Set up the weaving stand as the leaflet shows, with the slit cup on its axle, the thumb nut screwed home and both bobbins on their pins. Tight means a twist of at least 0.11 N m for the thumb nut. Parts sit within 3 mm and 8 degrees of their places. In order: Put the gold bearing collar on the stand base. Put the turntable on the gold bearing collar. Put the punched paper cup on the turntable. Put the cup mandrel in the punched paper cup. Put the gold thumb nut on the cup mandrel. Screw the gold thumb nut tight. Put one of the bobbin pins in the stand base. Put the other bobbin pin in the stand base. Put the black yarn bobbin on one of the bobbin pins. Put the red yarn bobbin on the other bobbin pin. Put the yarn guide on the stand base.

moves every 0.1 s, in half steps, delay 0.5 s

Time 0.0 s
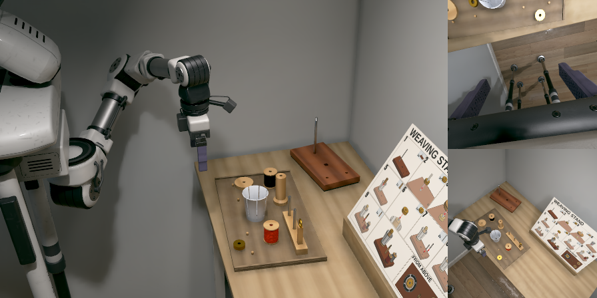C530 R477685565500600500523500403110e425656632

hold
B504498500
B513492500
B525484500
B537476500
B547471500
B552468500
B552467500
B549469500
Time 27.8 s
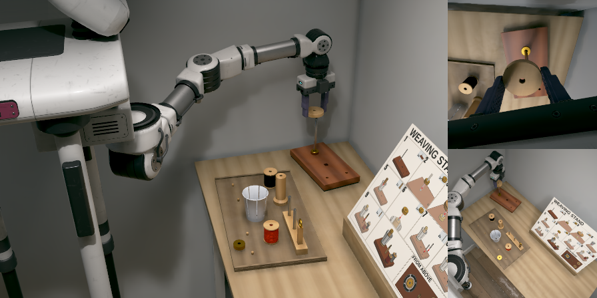C530 R562705661499600499588501547057e480653623

R500504500
R500506500
R500514500
R500518500
R500518500
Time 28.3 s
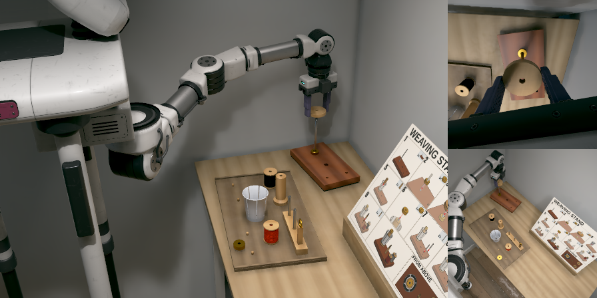C530 R563706662500600500588500547057e482654623

R500514500
R500514500
R500516500
R502514501
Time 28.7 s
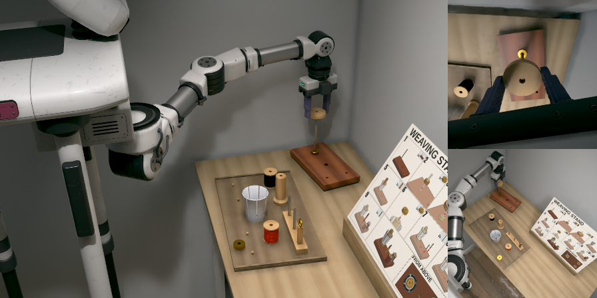C530 R563708662500600500588500547057e482655623

R499512502
R499512502
R501514502
R501508502
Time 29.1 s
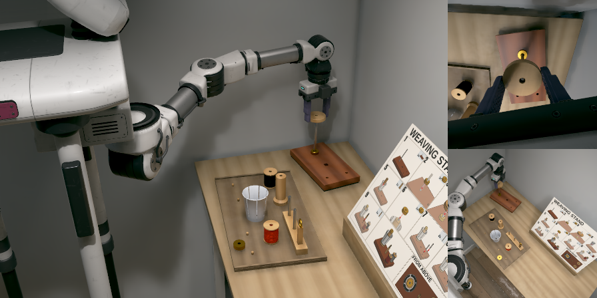C530 R563711662500600500588500547057e482656623

R501504502
hold
hold
R501502502
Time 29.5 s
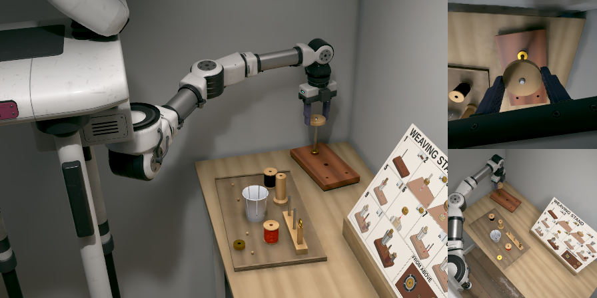C530 R563713662500600500588500547057e481657623

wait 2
R501506502
R501514502
R501526502
R501536502
R501542502
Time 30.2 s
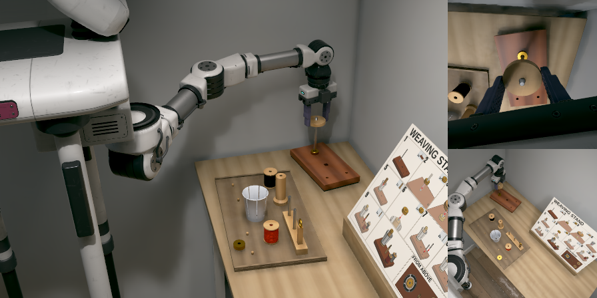C530 R563714662499600500588500547057e482658623

R501542502
R501542502
R500540500
R500530500
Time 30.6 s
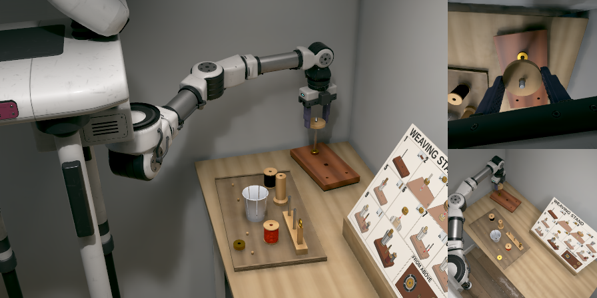C530 R563717662499600500588500547057e481659624

R500518500
R500508500
hold
hold
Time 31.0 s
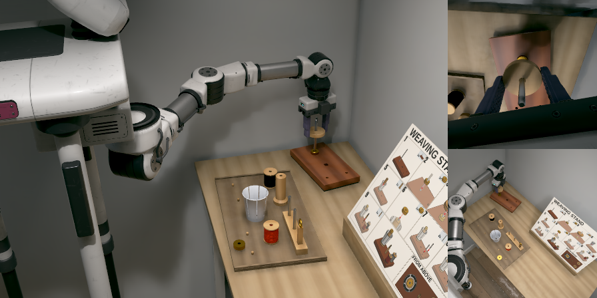C530 R563725662499600500588501547057e481663624

hold
R500500500500500500519
hold
hold
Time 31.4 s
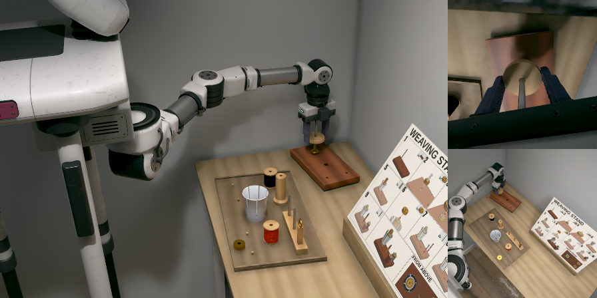C530 R563729662500600500588500547057e481665624

hold
hold
hold
R500486500
R500470500
